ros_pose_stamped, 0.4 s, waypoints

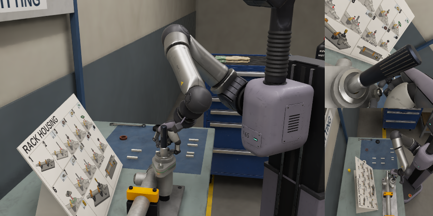R 384 -54 136, 0 0 -100, 39 -92 0, 15, tips 14 20 90, 14 59 91, 5 37 62, -8 34 55. Base. Camera 782 759 572, -41 -86 -31, -90 43 -1
pose: {position: {x: 0.3840, y: -0.0540, z: 0.1358}, orientation: {x: 0.980, y: 0.200, z: -0.002, w: 0.001}}
gripper: {position: 0.0150}
thumb: {thumb_x: 0.0140, thumb_y: 0.0201, thumb_z: 0.0901}
index: {index_x: 0.0143, index_y: 0.0585, index_z: 0.0910}
middle: {middle_x: 0.0054, middle_y: 0.0369, middle_z: 0.0618}
ring: {ring_x: -0.0083, ring_y: 0.0339, ring_z: 0.0551}
base: {forward: 0.0000, left: 0.0000, turn_left: 0.000}

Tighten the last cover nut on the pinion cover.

pose: {position: {x: 0.3857, y: -0.0553, z: 0.1363}, orientation: {x: 0.853, y: 0.521, z: 0.000, w: -0.003}}
gripper: {position: 0.0144}
thumb: {thumb_x: 0.0142, thumb_y: 0.0198, thumb_z: 0.0910}
index: {index_x: 0.0144, index_y: 0.0582, index_z: 0.0910}
middle: {middle_x: 0.0055, middle_y: 0.0371, middle_z: 0.0608}
ring: {ring_x: -0.0083, ring_y: 0.0339, ring_z: 0.0541}
base: {forward: 0.0000, left: 0.0001, turn_left: 0.000}
